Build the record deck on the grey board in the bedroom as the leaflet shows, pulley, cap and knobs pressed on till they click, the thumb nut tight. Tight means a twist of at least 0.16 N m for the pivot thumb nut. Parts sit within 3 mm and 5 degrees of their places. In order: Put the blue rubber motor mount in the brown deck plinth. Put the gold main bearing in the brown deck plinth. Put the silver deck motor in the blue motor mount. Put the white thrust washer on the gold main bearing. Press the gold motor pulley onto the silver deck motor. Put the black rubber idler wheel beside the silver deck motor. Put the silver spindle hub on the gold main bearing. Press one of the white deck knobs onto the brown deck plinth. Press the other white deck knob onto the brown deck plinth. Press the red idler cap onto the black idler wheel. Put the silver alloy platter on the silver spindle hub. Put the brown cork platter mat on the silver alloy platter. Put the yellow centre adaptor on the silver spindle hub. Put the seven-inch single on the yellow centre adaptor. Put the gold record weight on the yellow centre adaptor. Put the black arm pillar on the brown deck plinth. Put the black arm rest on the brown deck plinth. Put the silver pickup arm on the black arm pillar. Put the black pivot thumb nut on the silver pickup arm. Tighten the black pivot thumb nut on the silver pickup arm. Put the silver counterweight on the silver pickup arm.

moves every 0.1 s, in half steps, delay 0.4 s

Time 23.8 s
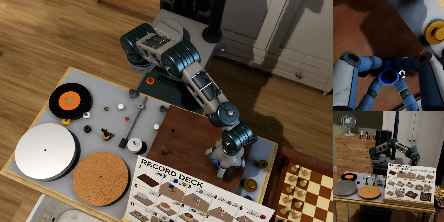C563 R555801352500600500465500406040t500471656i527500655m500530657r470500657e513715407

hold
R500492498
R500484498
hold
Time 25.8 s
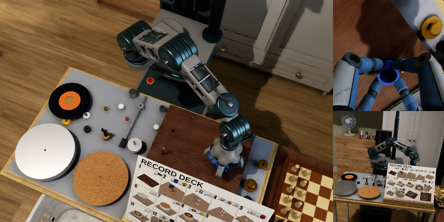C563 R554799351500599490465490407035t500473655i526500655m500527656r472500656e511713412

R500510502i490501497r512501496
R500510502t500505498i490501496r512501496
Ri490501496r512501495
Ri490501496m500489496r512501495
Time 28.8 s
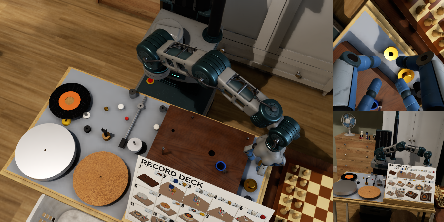C563 R591796353500600500465500406048t500467658i533500657m500533657r467500657e538723402

hold
hold
hold
R500520502
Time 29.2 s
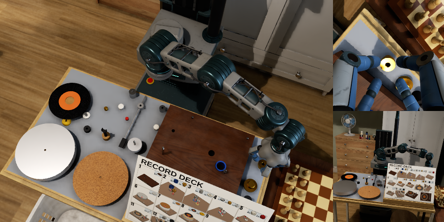C563 R595800353500600500465500406048t500467658i533500657m500533657r467500657e542727401

R500538502
R500542500
R500534498
R500520500
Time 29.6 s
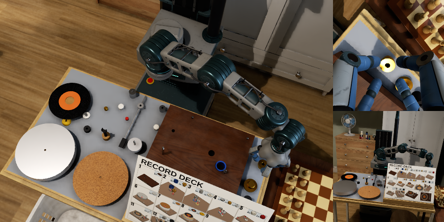C563 R595800353500600500465500406048t500467658i533500657m500533657r467500657e542727401

hold
hold
Rt500506500i495500500m500495500r506500500
R500500500t500512500i489500500m500489500r512500500
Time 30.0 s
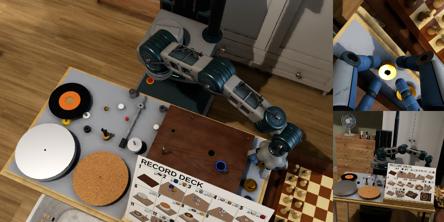C563 R595808353500600500465500406048t500467658i533500657m500533657r467500657e543730401

Rt500504500i497500500m500497500r503500500
Rt500504498i493500498m500493498r507500498
Rt500505497i491500496m500491496r510500495
Rt500507498i490500497m500490497r510500497
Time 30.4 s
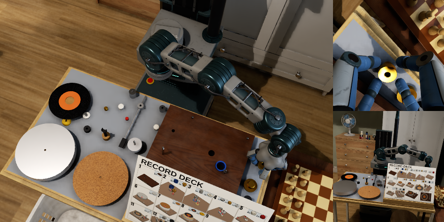C563 R595809353500600500465500406043t500469658i531500657m500531657r469500658e543730401

Rt500505499i493500498m500493498r507500498
Rt500506499i492500498m500493498r509500498
Rt500507498i490500497m500491497r510500496
Ri490500496
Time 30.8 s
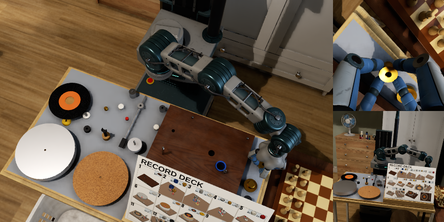C563 R595809353500600500465500406030t500475656i524500656m500524656r476500656e543730401

Rr510500495
R498496500t500506497m500491496
R494476501
R485454504
R456442509
R423444514t500507497i489500495m500490495r512500495
